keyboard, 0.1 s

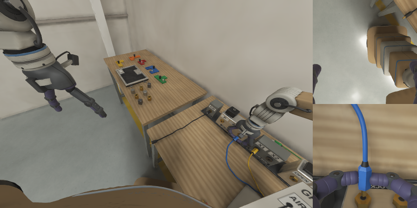R 430 552 250, 0 100 0, -52 0 85, 9, tips 0 -14 129, 0 12 128. L -234 244 201, 0 100 0, 99 0 -15, 126, tips 0 75 146, 0 -74 147. Base. Camera 1451, 0 73 68, 100 0 0

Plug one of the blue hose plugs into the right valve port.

R> d2 w1 x9
